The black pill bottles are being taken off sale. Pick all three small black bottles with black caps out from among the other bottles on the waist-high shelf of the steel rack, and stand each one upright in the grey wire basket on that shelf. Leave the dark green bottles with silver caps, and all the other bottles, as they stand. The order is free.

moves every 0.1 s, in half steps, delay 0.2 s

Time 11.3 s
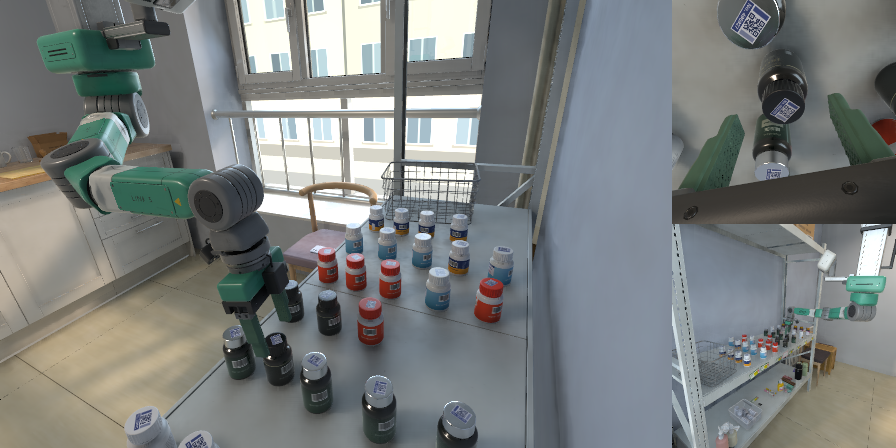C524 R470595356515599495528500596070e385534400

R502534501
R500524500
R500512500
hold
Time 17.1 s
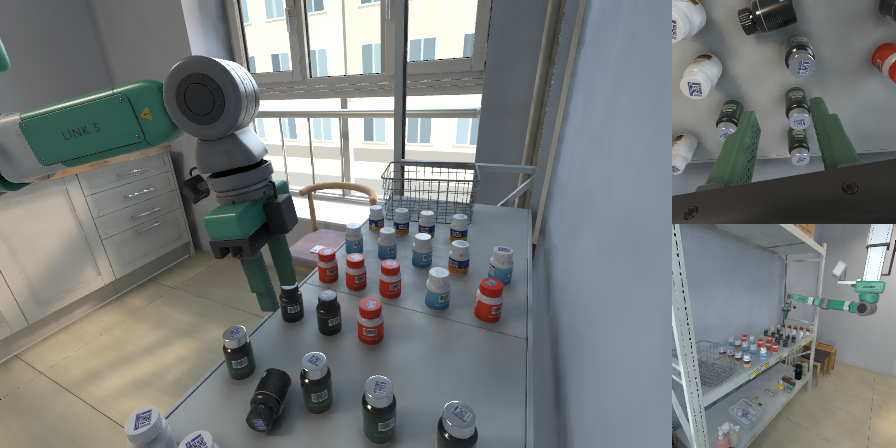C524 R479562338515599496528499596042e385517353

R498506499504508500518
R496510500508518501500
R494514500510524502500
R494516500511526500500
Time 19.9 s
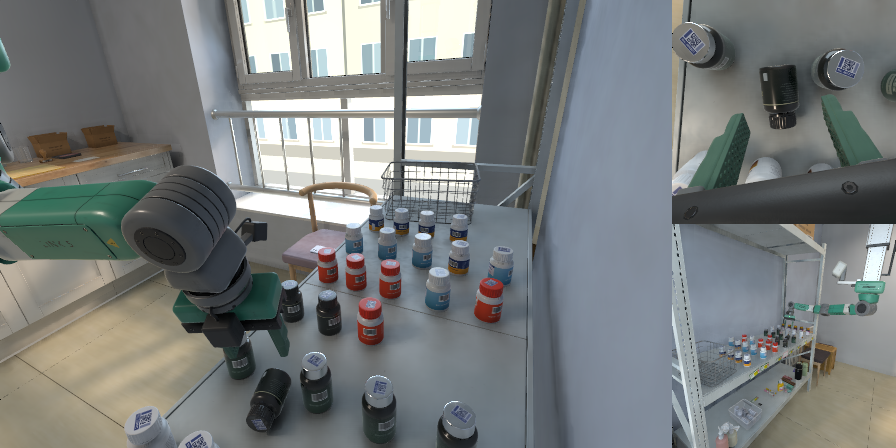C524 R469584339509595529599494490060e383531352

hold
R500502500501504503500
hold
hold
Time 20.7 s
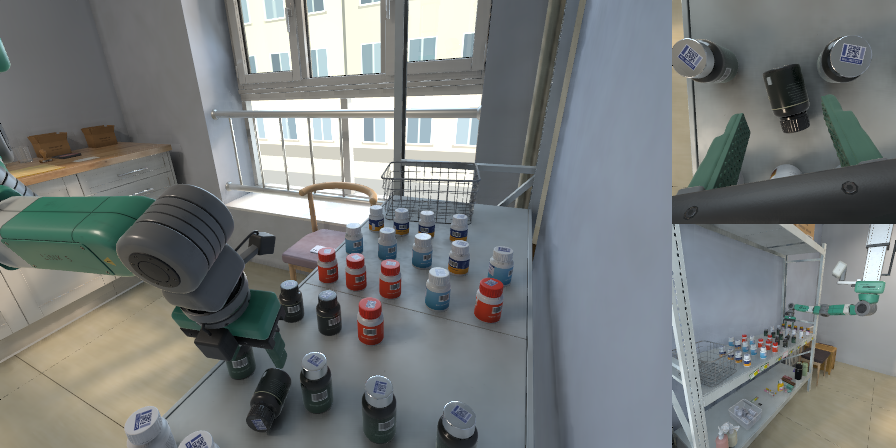C524 R468587338508594533597500476060e384532353

R502566501495494491500
R504570502
R501568503
R500558500
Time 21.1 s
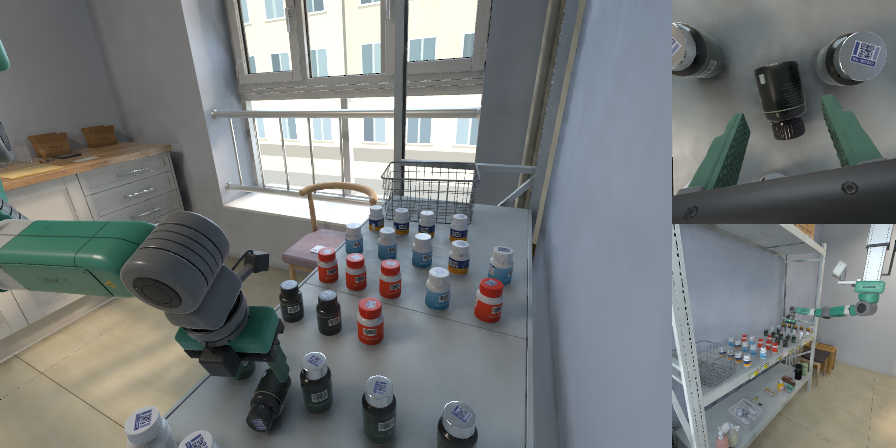C524 R468596338513595529598492482060e379539350

R500548500
R500534500
R499524497
R499512497
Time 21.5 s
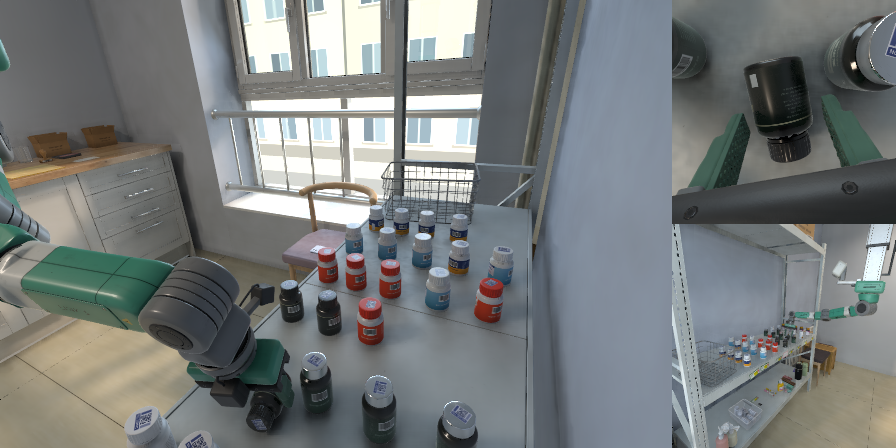C524 R469608339514595529598491482060e380544354

hold
R500500500
hold
hold
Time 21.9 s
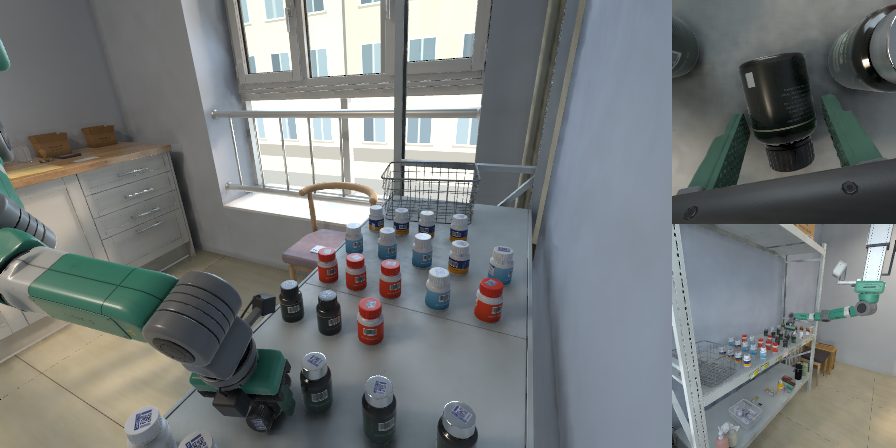C524 R468611339514595529598491482060e381545354

R500500500500500500476
hold
hold
hold
R500492500
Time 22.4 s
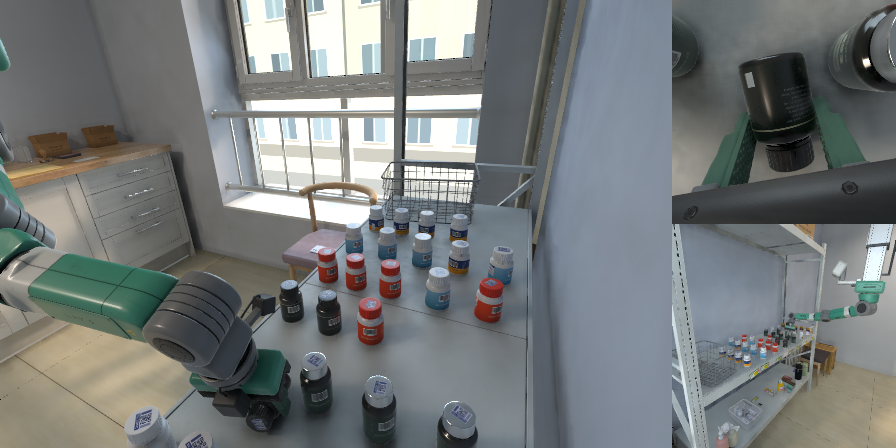C524 R468611339514595529598491482046e381545354

R502478501
R503452499
R503426499
R503402499e490460477
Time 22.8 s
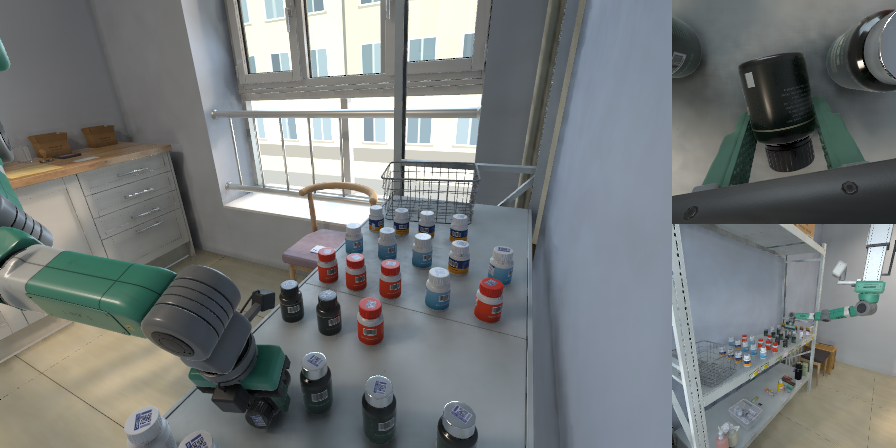C524 R469609339514595528598491482045e380544354

R502388501e490450477
R500394500e497450481
R500414500
R500446500
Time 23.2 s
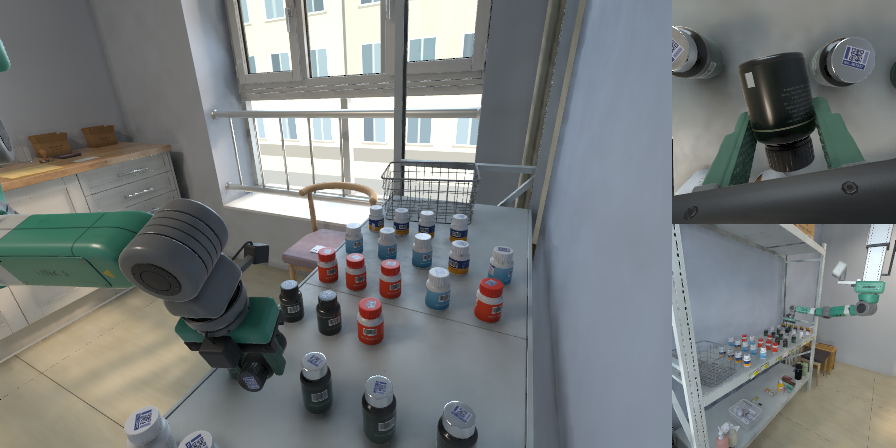C524 R469589339514595528598491482045e378537349

R500474500
hold
hold
hold
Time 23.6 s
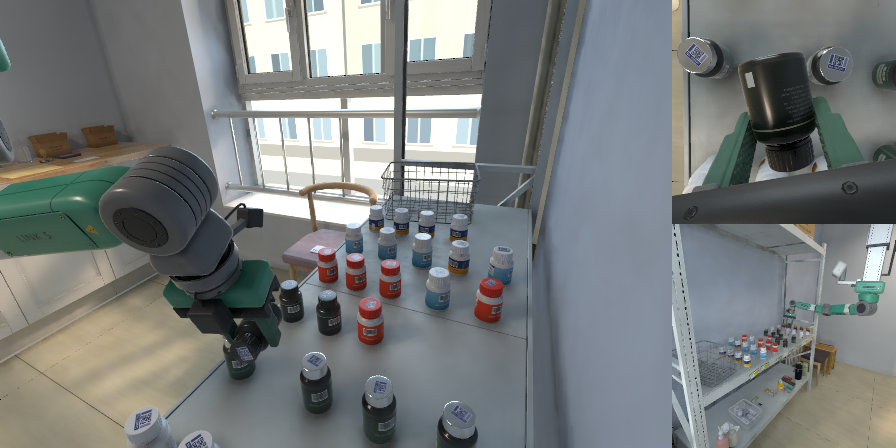C524 R469579339514595529598491482045e379531348

R495500502497494492500
R488500502491490485500
R482500501488488482500
R483498504489486480500
R485496505487484479500
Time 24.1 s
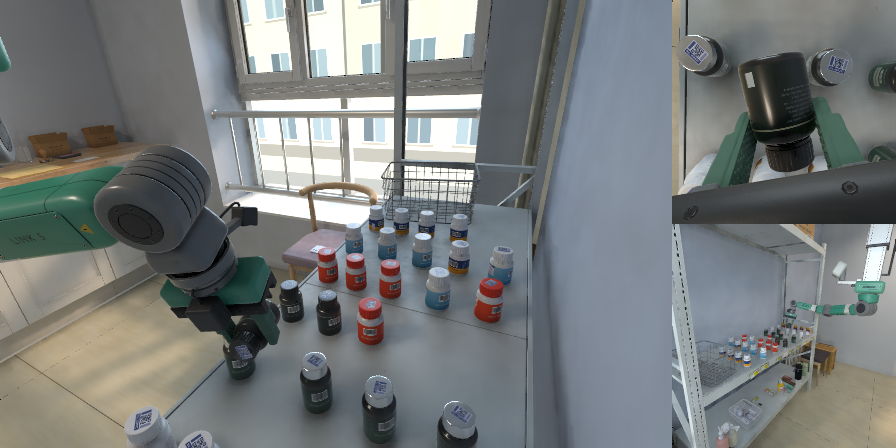C524 R468579339517595526598486486045e374534345

R483498504484484481500
R483496504482484480500
R481496503482484480500e446518478
R480496502480484479500
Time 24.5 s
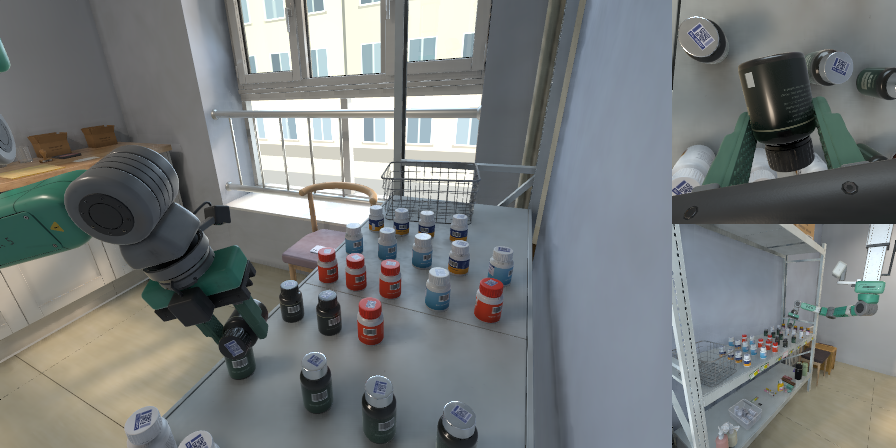C524 R465578340528594519596472498045e364540339

R479496504480482479500
R479496504478482480500
R479496504478482480500
R479496504475484481500
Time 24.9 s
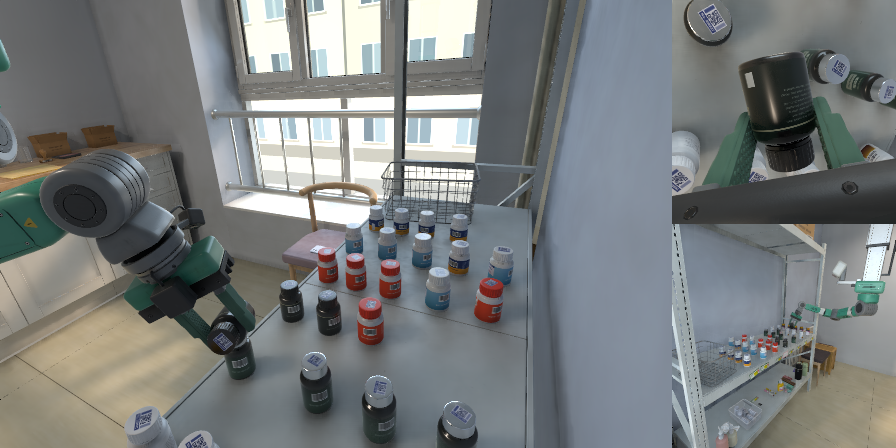C524 R461578340540591510590459514045e353544336

R479496504475484481500
R477494504473484481500e447514492
R475494503471484482500
R474492505470484483500
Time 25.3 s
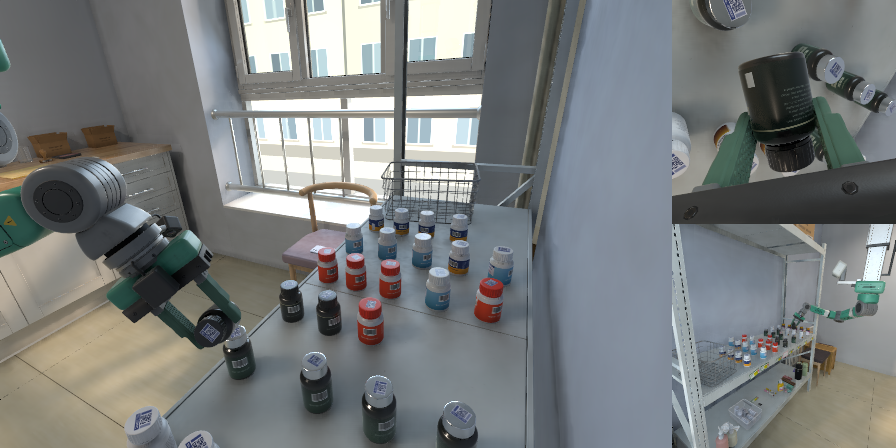C524 R456577341552586500581451532045e343548334

R478492506472484484500
R479492504470484483500
R477494504469486485500
R478492506469488485500
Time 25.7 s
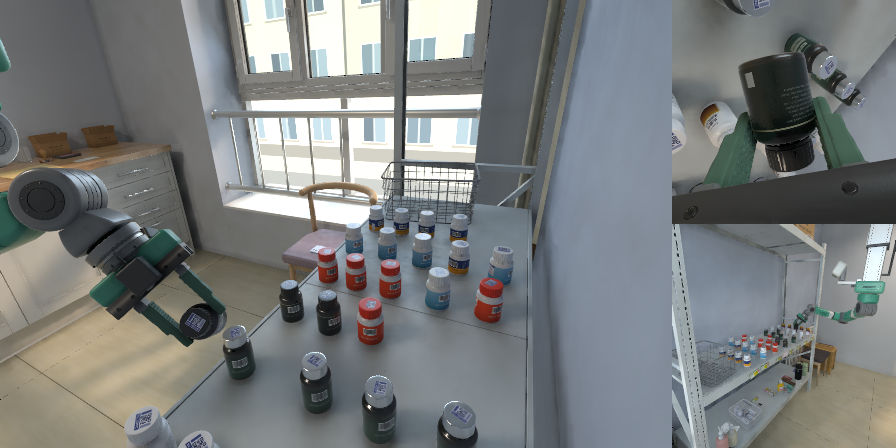C524 R452575342562577490570450551045e332551333

R478490506469488485500e458508502
R477492504469490487500
R477492504466490488500
R477494504468490489500
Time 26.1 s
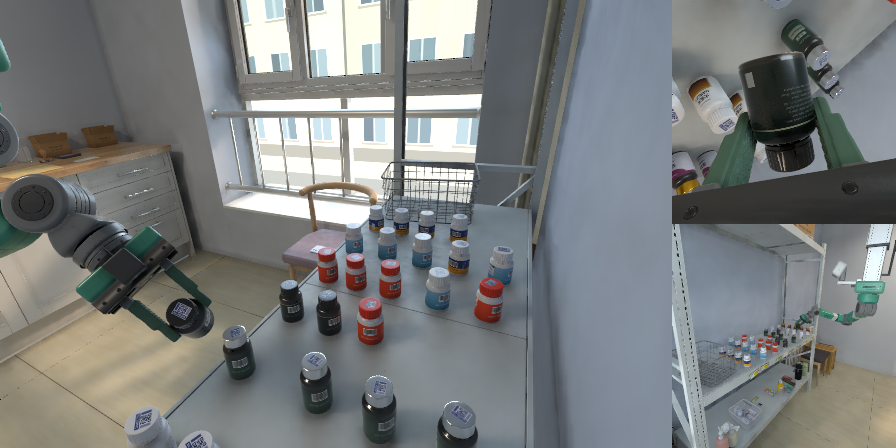C524 R447574343572567480560456567045e323554333

R477494504468492489500
R478494502470494490500
R479494504470494490500
R481494505469494492500e471508508
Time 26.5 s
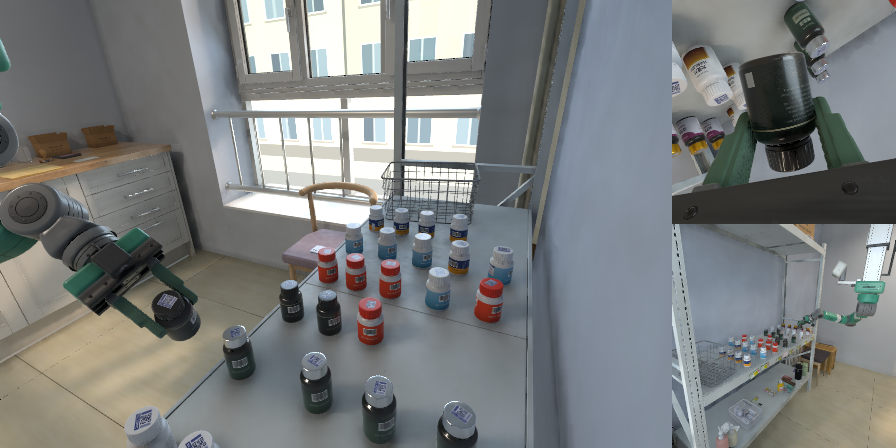C524 R442572344578555471552469580045e315557335

R481494505471496492500e474506507
R483492504473498493500
R483492504473498493500
R481494503474498496500
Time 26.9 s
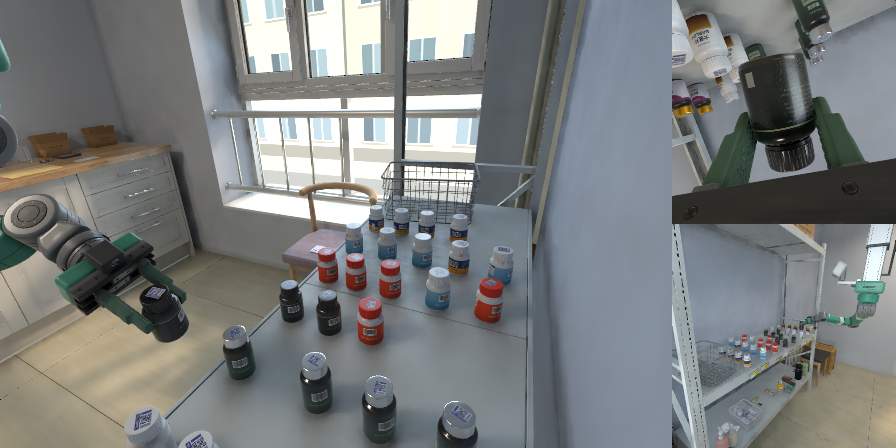C524 R438571345582543463547484587045e309559336

R483496504476498495500
R488498502
R497498501494500498500
hold
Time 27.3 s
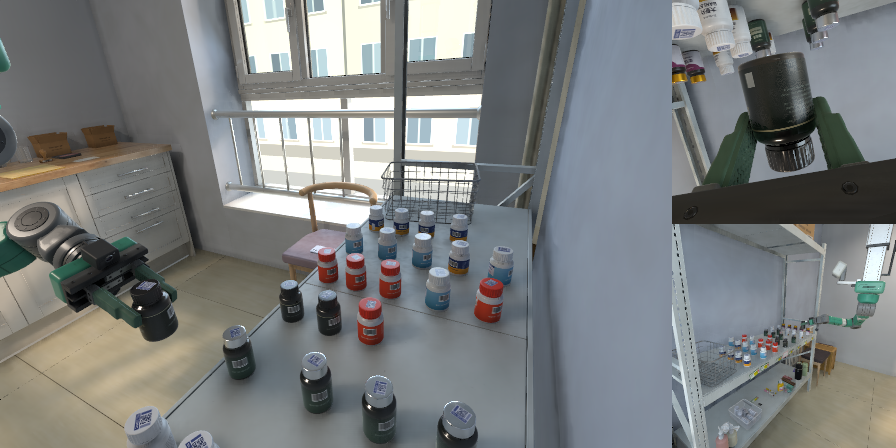C524 R434570345584533458545498589045e305561338

hold
hold
R509522495
R520548489
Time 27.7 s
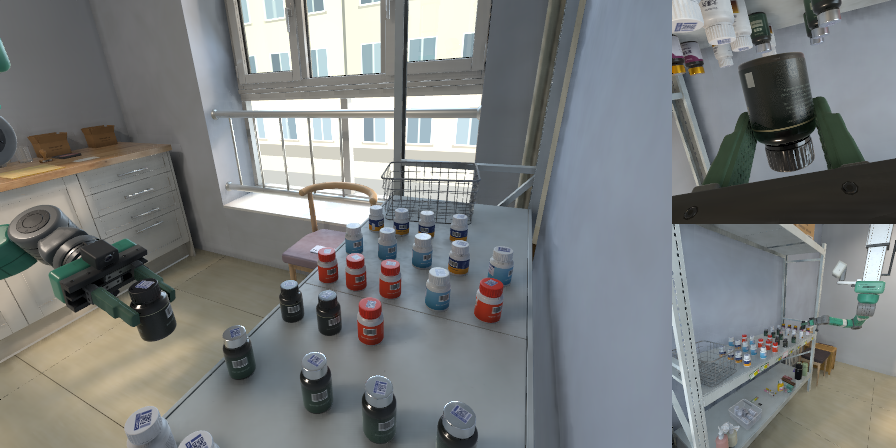C524 R434570346585531457545500589045e304562339

R530578484e514534519
R531596482e516538524
R525602486
R515594495
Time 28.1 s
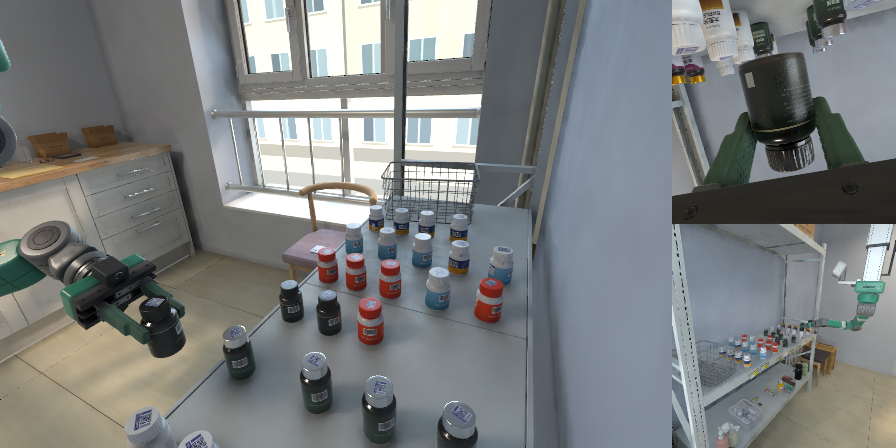C524 R437578344585531457545500589045e306566341

R504578500
R498560499
R498544499499500502500
R500532500
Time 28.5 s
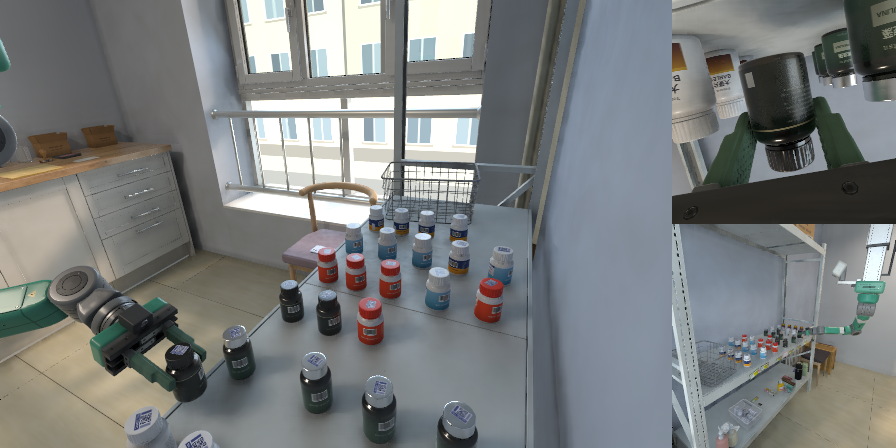C524 R441597342585531457545500589045e307575348

R502516501
hold
hold
R500500500500500500525
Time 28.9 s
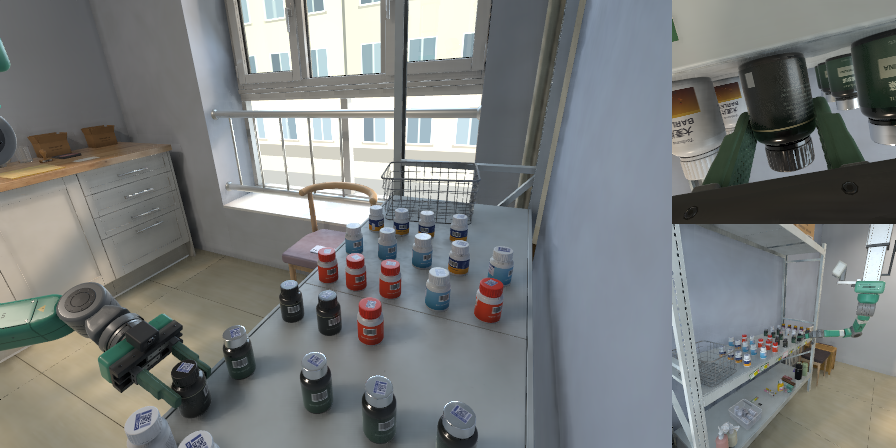C524 R441604342585531457545500589045e307578351

hold
hold
hold
R497496501e500494494
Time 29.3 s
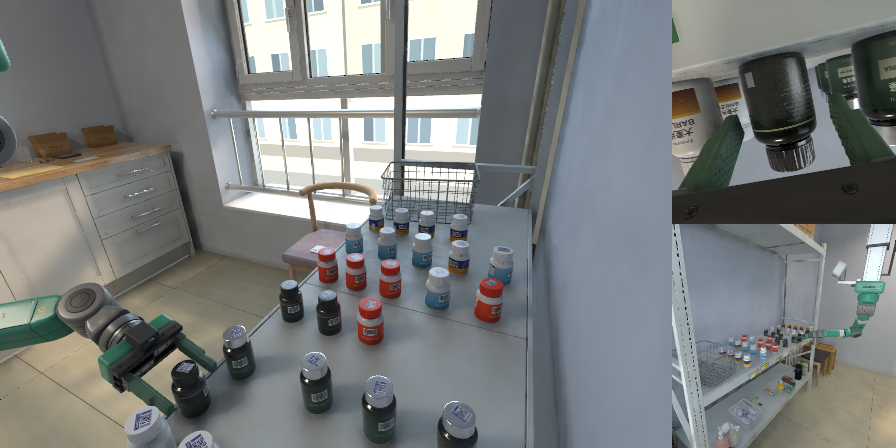C524 R441604342585531457545500589070e307578351

R489482506e491488490
R478468511e484480487
R471458514503500508500e483464474
R468456515508498516500
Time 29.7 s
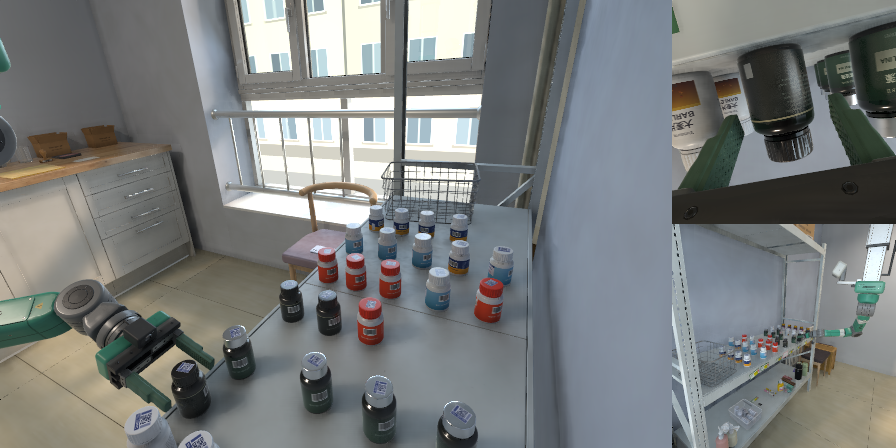C524 R440601343585531457545501589070e306577350

R476464512511496526500
R484478508512496533500
R493486506514496536500
R496488505515496536500
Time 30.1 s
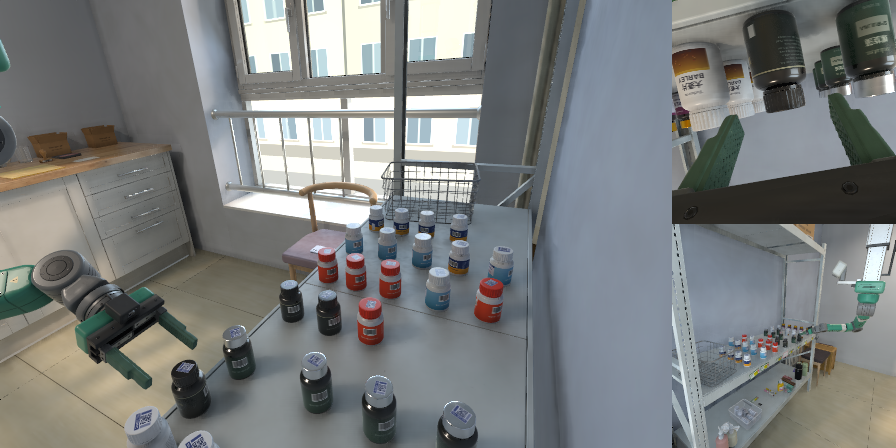C524 R434594345581544460544501590070e304567343

R499490502515496536500e549418455
R502490501514494536500e553416461
R507492499514494536500e554422468
R507494499514496536500e555428475
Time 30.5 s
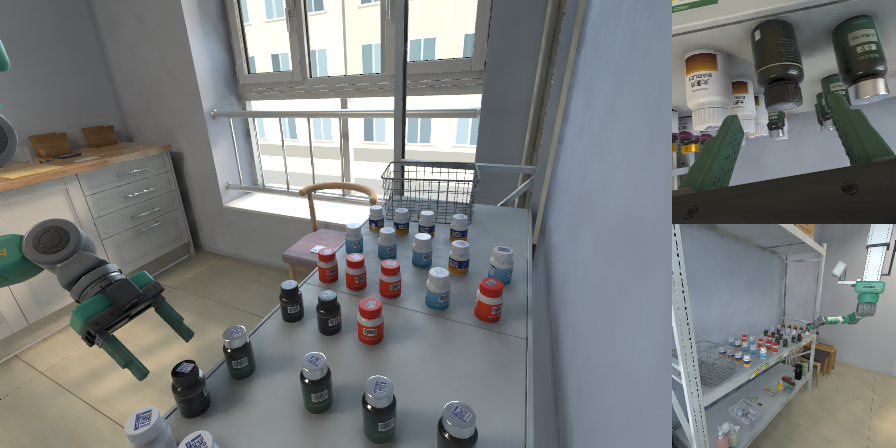C524 R433592346568566468541503591070e312552333

R507494499516496535500
R505494498515496536500
R506496496514496536500
R508496497514496534500
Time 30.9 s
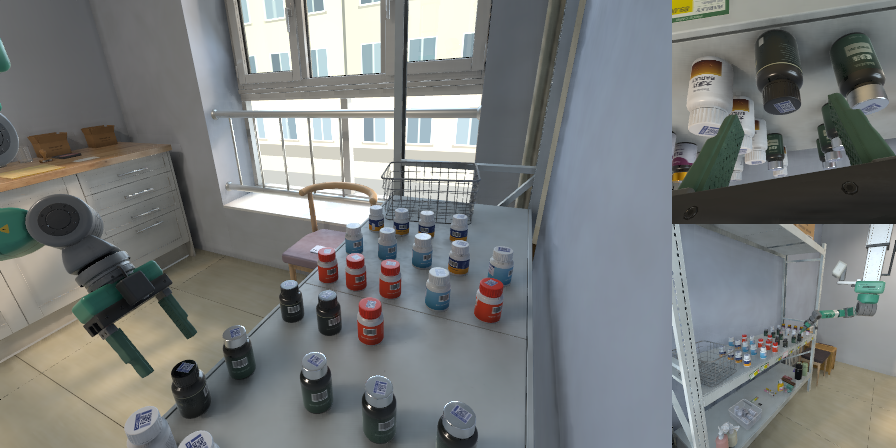C524 R434590346551583477537503593070e323537328

R508496497516496535500
R508494497514494536500
R508494497514494536500e565470509
R510492496514496534500
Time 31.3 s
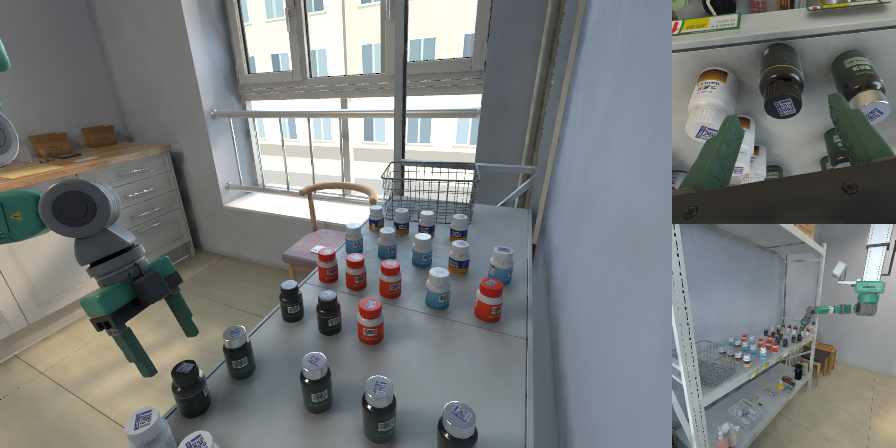C524 R436590345529595488533502594070e334530327

R511490494514496534500
R513490495511496531500
R510492497507498520500
hold
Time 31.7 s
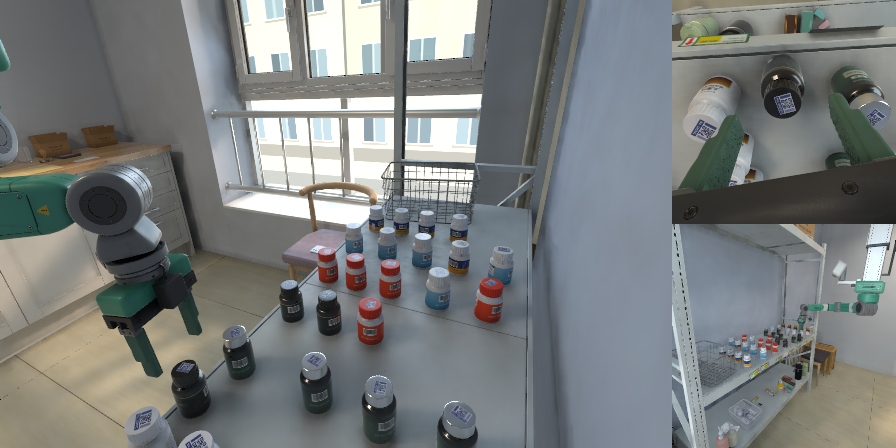C524 R438588344506600498529500596070e347525330

hold
hold
R501500498
R501510498
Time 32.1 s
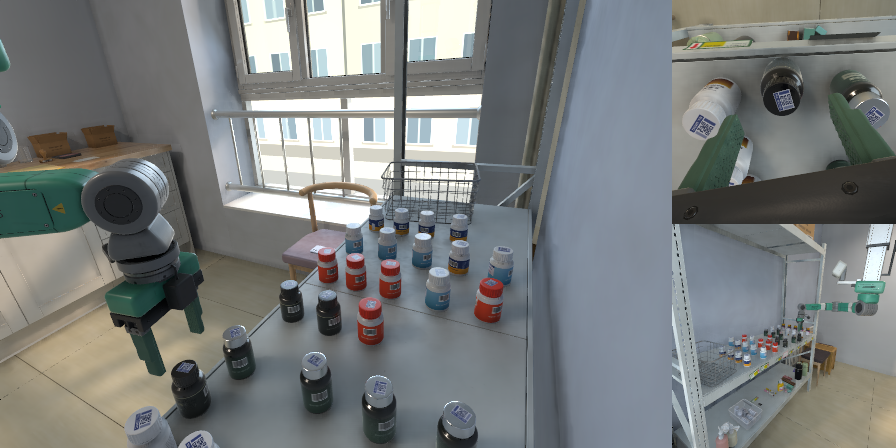C524 R439587344500600500529500596070e353524332

R502528496501498498500
R502546496e499522502
R503560497e505522504
R503562499
R502554501
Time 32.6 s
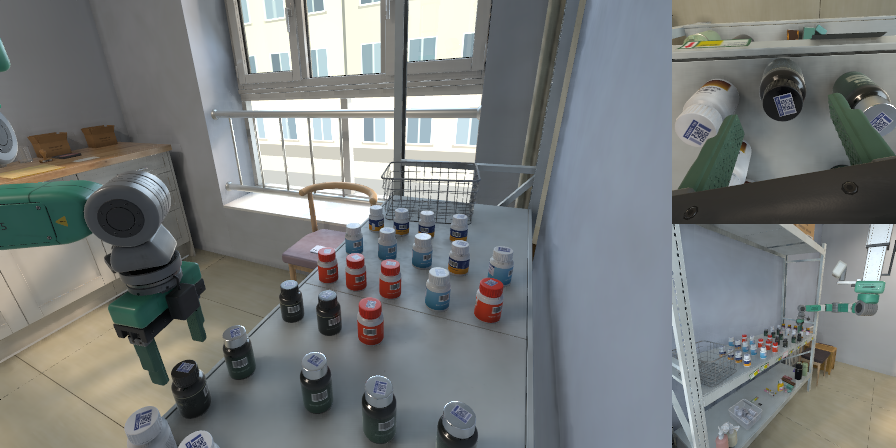C524 R439592343500600500528500596070e353526332

R500542500
R500530500
R501520498
hold
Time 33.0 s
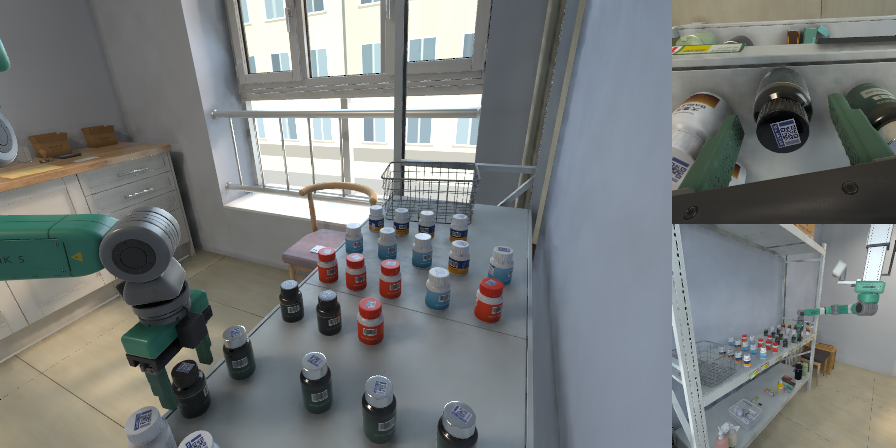C524 R439603343500600500528500596070e354531333

hold
hold
hold
R500500500500500500472
hold
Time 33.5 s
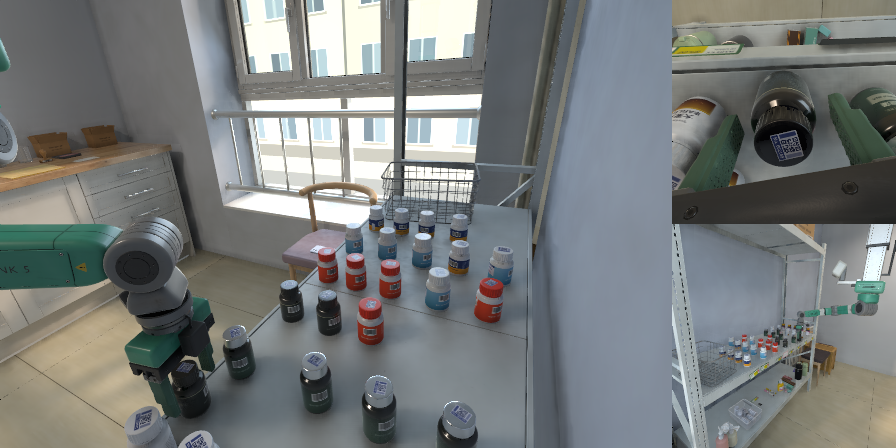C524 R439606343501600500528500596070e354533333

hold
hold
hold
R500500500500500500496
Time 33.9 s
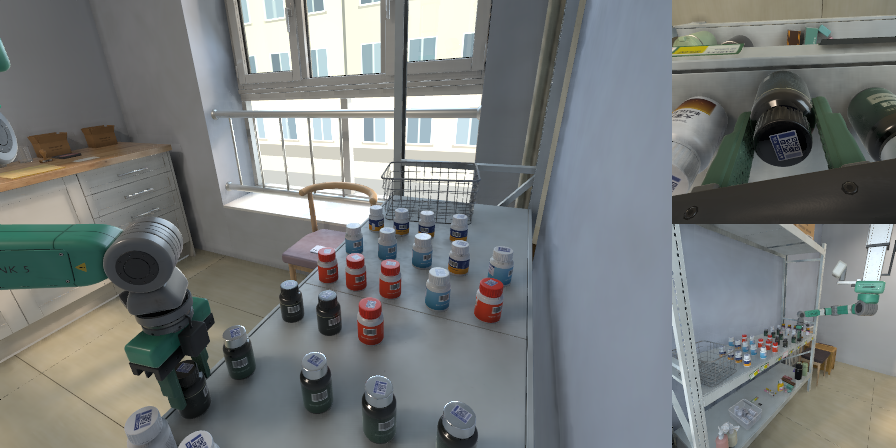C524 R439606343501600500528500596046e354533333

R500492500
R500480500
R500460500
R497438501
R498416499e497452492
R498400499e497440492
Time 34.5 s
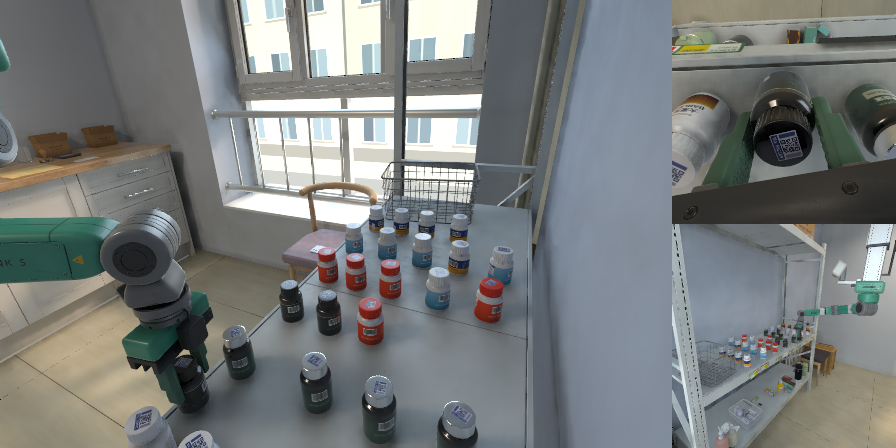C524 R439602343501600500528500596046e354531333

R503392499
R504390506
R514394519
R527410539e533448515
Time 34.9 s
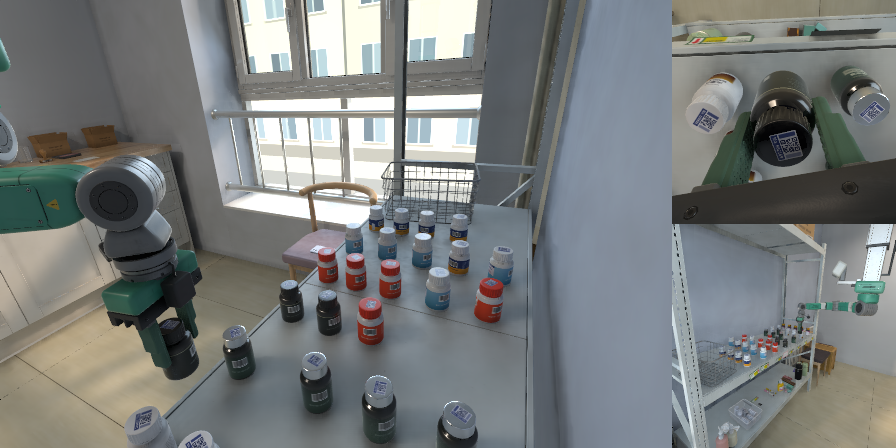C524 R439583343501600500528500596046e353521331

R544434561
R558460580
R567484590
R571496591e579492550
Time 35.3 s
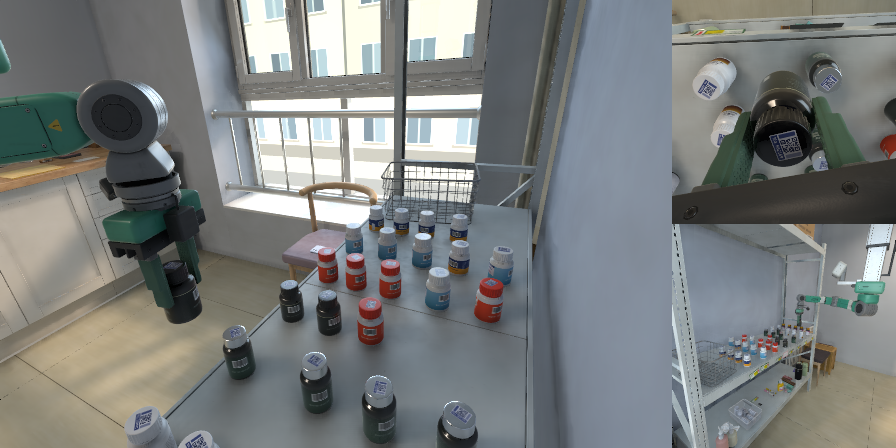C524 R444564350501600500528500596046e359511334

R569498591500500500500
R568496593
R566498592
R568498588e571496570
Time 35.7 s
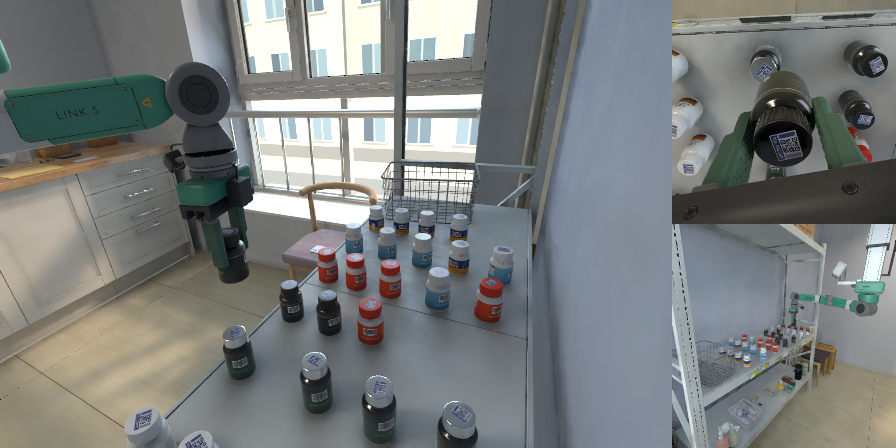C524 R458562368500600500528500596046e375510344

R565500585e564496571
R562500581e562494577
R554502574
R543500559
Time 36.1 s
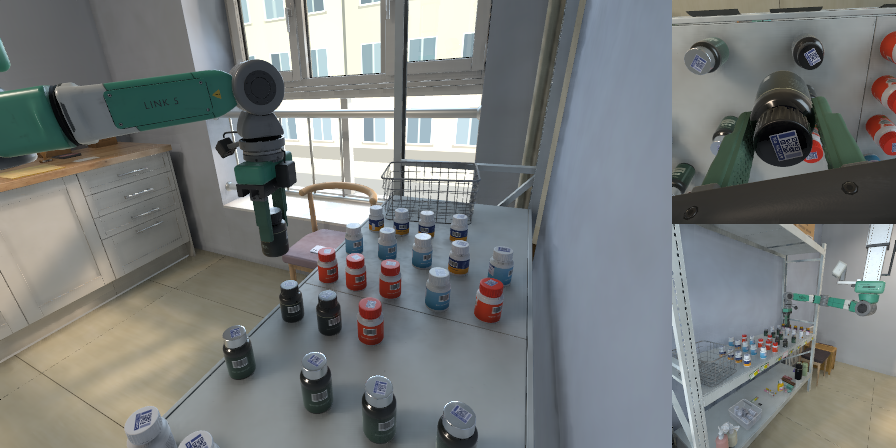C524 R471562386500600500528500596046e390510358

R528498537
R513500516
hold
hold
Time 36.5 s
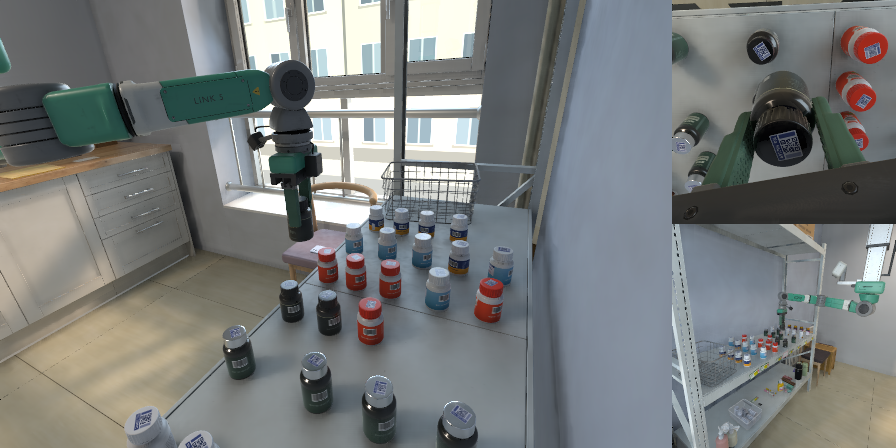C524 R480562399500600500528500596046e399510371

hold
B500501500
B500504500
B500510500
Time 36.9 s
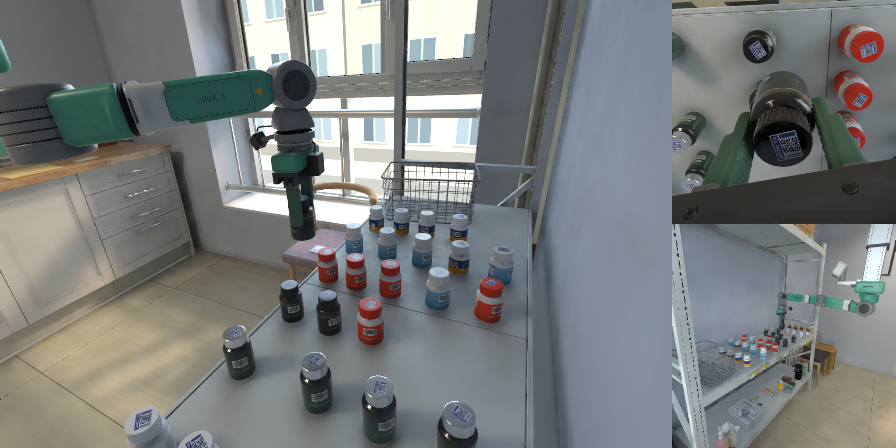C524 R481562399500600500528500596046e399510371

B500518500
B500526500
B500534500
B500541501
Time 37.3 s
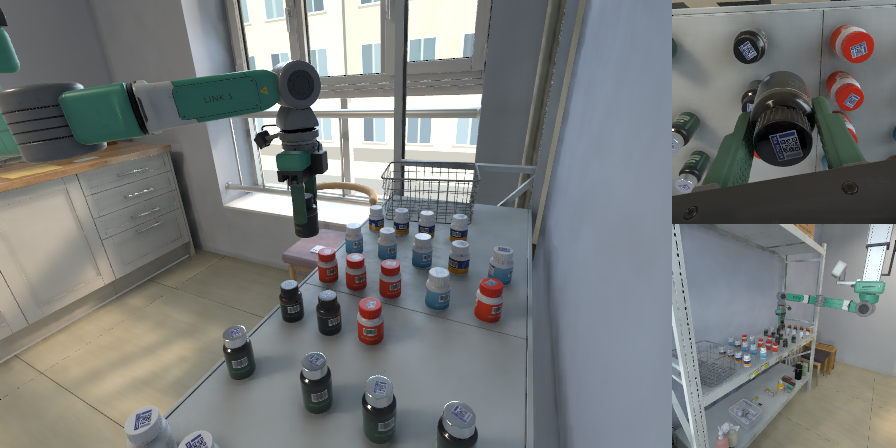C524 R483562403500600500528500596046e400510375

B501548501
B501553500
B500558500
B500563500
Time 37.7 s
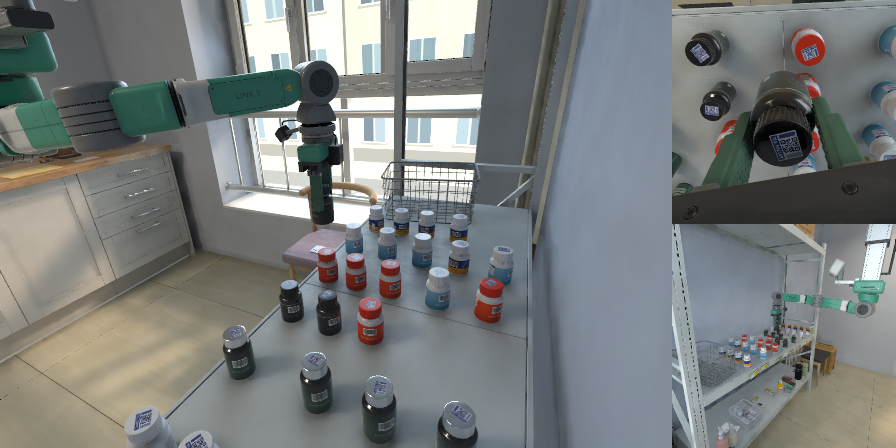C524 R491562419500600500528500596046e408510389

B500567501
B500571501
B501573501
B501576500
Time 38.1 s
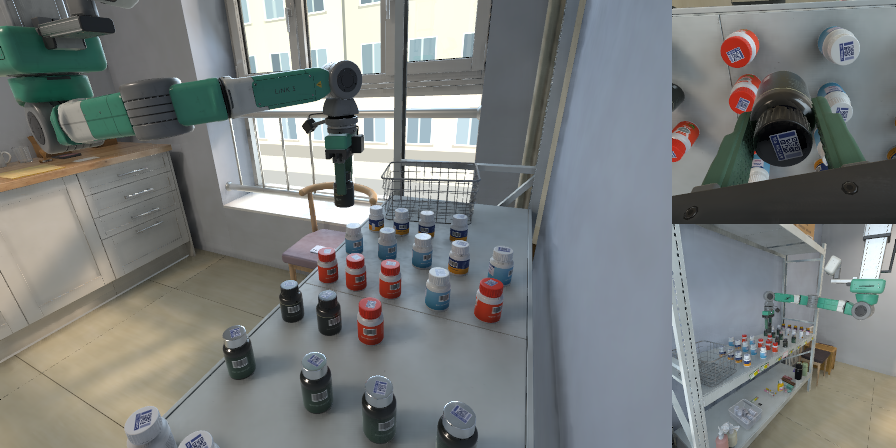C524 R503562443500600500528500596046e419510411

B500577500
B500576501
B501576501
B501575501
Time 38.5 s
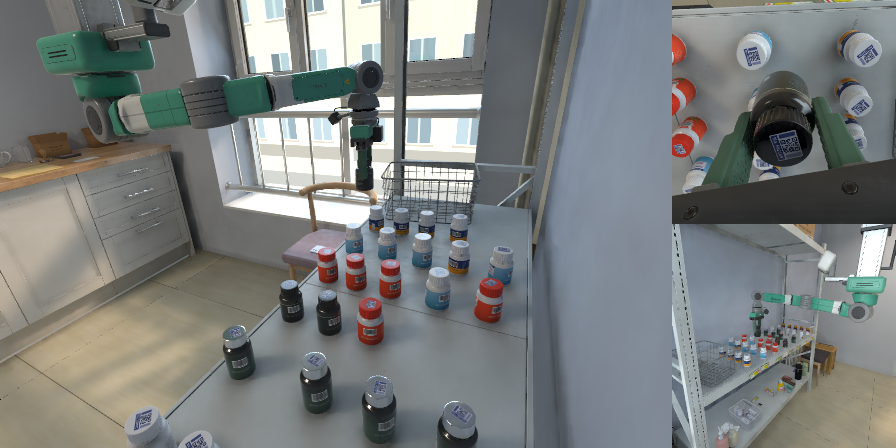C524 R517562471500600500528500596046e433510439

B501572500
B501569500
B501566500
B500561501
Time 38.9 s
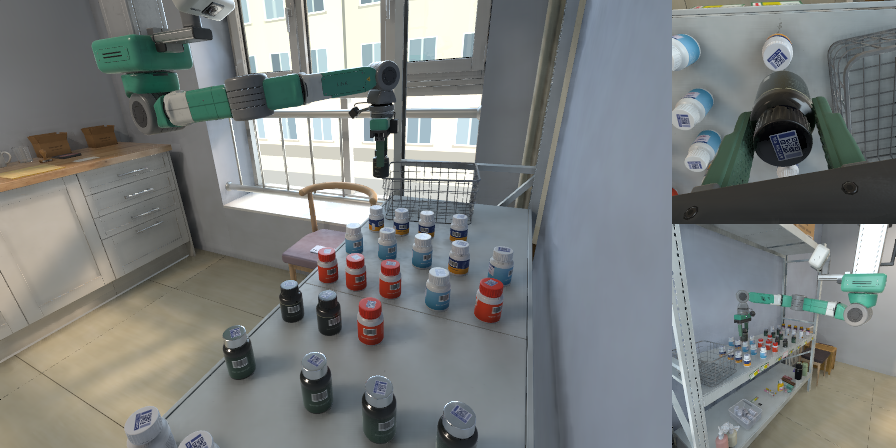C524 R531562498500600500528500596046e447510466

B500556501
B501550501
B501544500
B500538500
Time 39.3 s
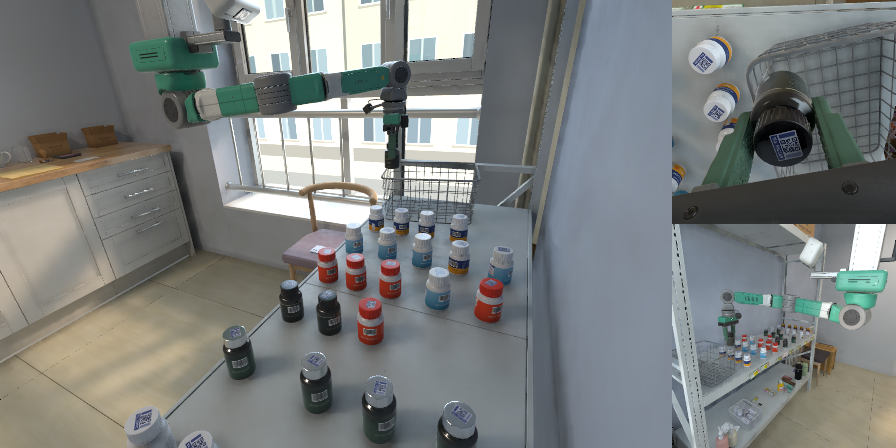C524 R542562520500600500527500596046e459510489

B500531500
B501524500
B500516500
B500508500
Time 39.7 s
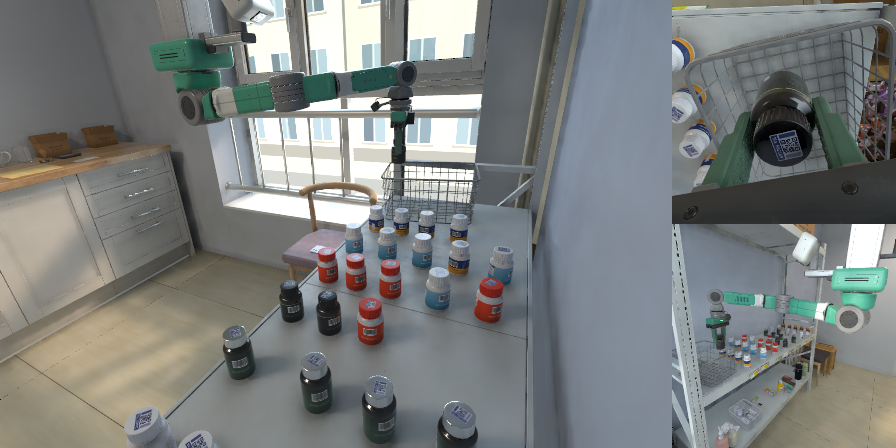C524 R549562533500600500527500596046e467510504

hold
hold
hold
hold
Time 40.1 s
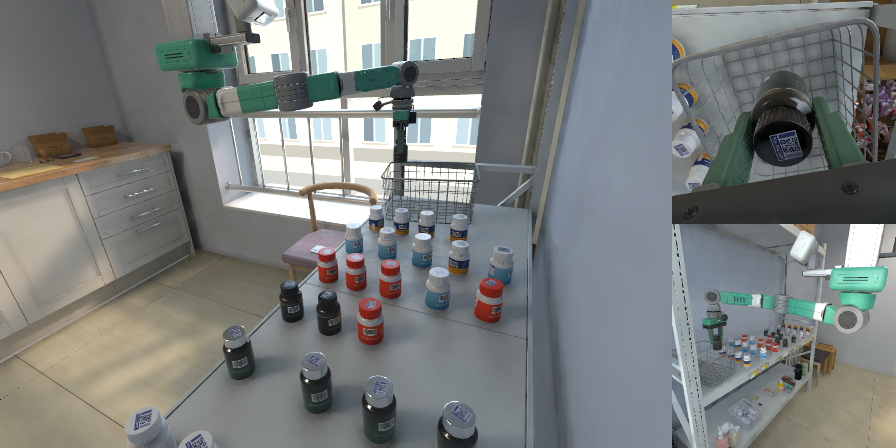C524 R550562536500600500527500596046e469510507

hold
hold
R500520494
R502544486500502500500
